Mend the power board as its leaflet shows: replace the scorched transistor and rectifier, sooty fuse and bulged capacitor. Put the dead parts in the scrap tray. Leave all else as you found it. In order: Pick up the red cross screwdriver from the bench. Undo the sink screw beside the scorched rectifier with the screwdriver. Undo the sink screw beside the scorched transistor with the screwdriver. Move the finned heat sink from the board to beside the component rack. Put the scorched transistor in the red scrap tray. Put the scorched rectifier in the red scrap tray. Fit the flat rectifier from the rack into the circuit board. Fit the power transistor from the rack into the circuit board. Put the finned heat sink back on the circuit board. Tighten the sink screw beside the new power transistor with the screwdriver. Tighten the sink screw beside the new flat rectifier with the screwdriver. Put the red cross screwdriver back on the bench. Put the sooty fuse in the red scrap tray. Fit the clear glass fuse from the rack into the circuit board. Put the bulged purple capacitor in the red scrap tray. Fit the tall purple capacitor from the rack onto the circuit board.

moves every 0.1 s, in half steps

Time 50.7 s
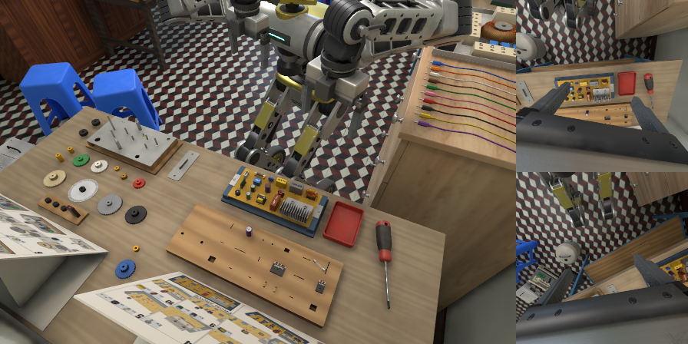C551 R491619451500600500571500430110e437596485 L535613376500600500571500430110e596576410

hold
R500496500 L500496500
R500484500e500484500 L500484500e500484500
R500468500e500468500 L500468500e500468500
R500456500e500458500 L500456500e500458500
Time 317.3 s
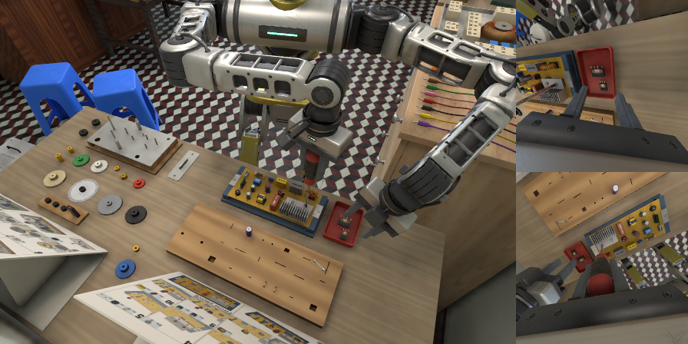C551 R526628354500600500424499565029e463581387 L552658339469594515564532430050e620593379

R502500500
R502496500
R502494500
R502490500498494498500
R502494498498466500500
R500498498500434500500
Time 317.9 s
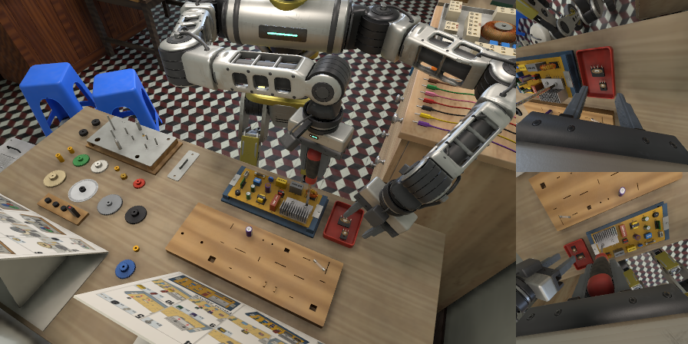C551 R526627354500600500413500550029e462581387 L552658339469594515564532430050e621593379

R500500502500410500500
R500500502500398500500
R500500502500392500500
R500500502500392500500
R498500502500392500500
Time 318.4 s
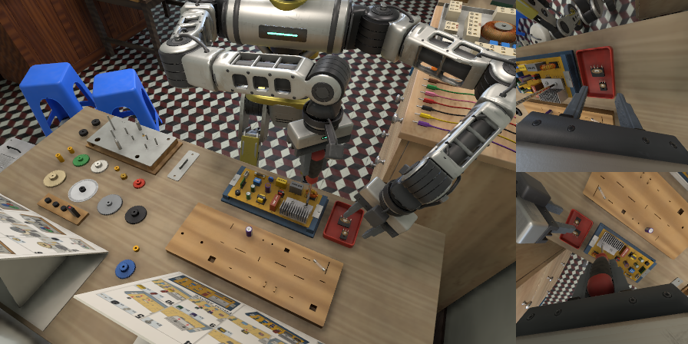C551 R526627355500600500409500457029e462581387 L552658339469594515564532430050e621593379

R498500500500390500500
R500500500500390500500
R500498500500390500500
R500498500500390500500
R500500500500392500500
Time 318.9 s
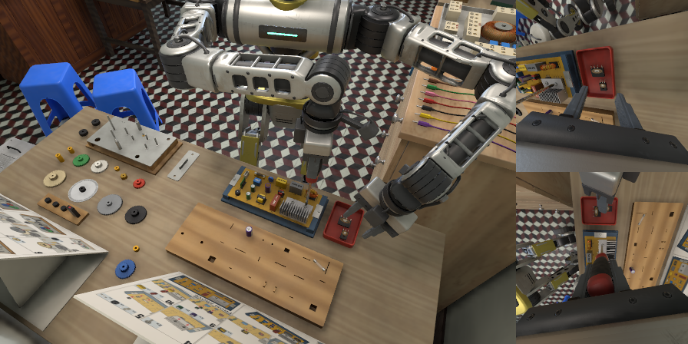C551 R526626355500600500490500401029e462582387 L552658339469594515564532430050e620593379

R500500500500392500500
R500500500500390500500
R500500500500390500500
R500500500500390500500
R500498500500390500500
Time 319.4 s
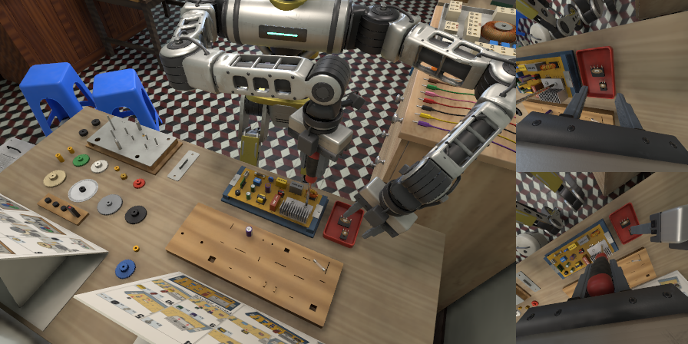C551 R526627355500600500580500440029e462583387 L552658339469594515564532430050e620593379

R498500500500390500500
R498500498500390500500
R500500498500392500500
R502500500500392500500
R502500500500392500500
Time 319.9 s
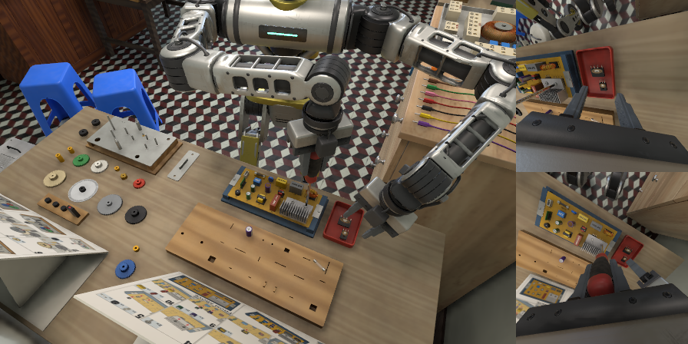C551 R526627354500600500593500536029e462583387 L552658339469594515564532430050e620593379

R500500498500402500500
R500500498500418500500
R500504500500450500500
R500508502
R500508502
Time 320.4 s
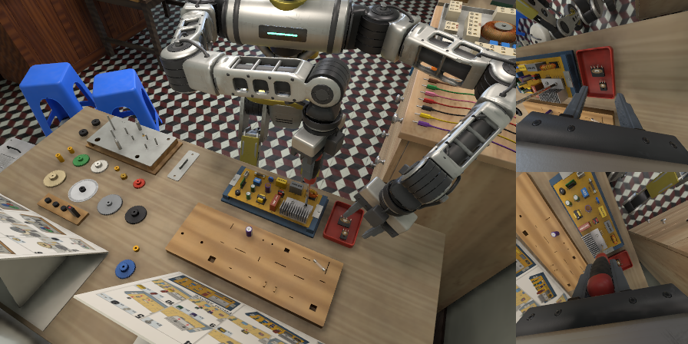C551 R526628354500600500565500576029e462584387 L552658339469594515564532430050e620593379

R502508500500500500500
R502506500
hold
hold
R500506500500534498500
R500506500500570498500
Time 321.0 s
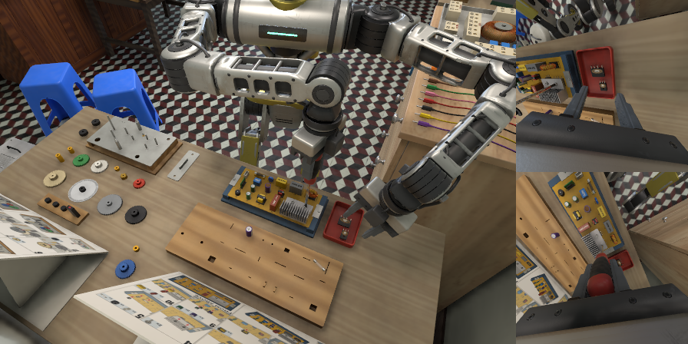C551 R526628354499600500571501570029e463584387 L552658339469594515564532430050e620593379

R500506500500594498500
R500506500500606498500e500508500
R502506500500610498500 Le500500500
R502506500500610500500e500506498
R502506500500612498500 Le498492500
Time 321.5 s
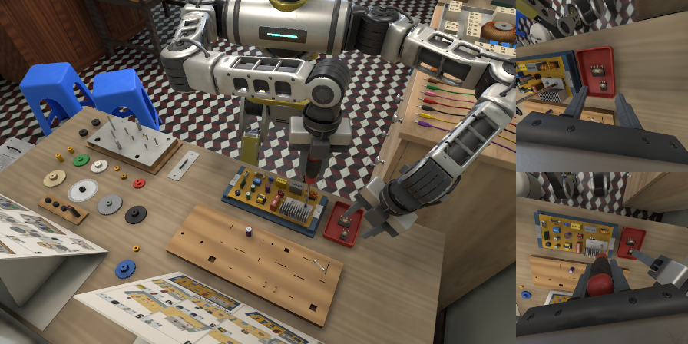C551 R526628354499600500599501483029e463584387 L552658339469594515564532430050e620592379

R500506500500612498500
R500506500500612498500
R502504500500610498500
R502504500500610498500
R502504500500612498500
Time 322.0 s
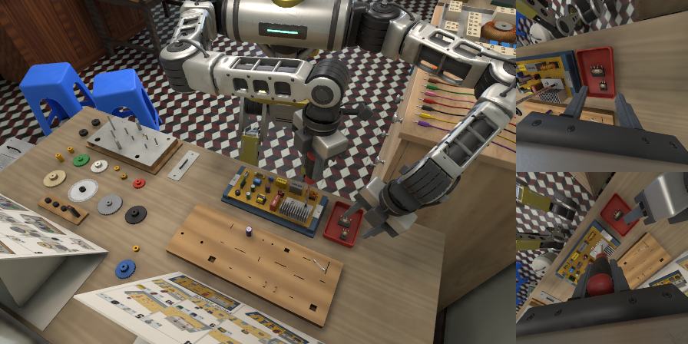C551 R526628354499600500546500411029e462584387 L552658339469594515564532430050e620593379

R502504500500612498500
R502506500500610498500
R502506500500610498500
R502506500500612498500
R502506500500612498500
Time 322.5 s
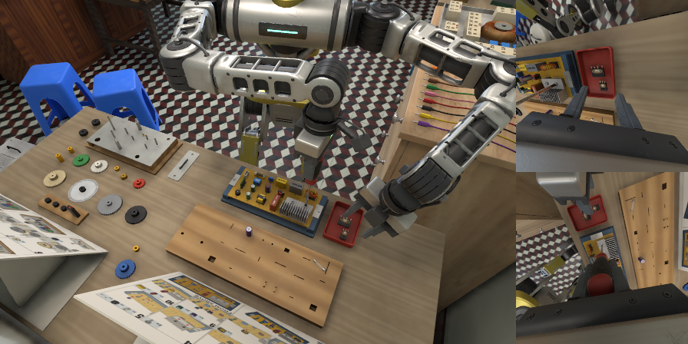C551 R526628354500600500439500421029e462583387 L552658339469594515564532430050e620593379

R504504498500610498500
R504504498500610498500
R504504500500612498500
R502504500498612498500
R502504498498608498500
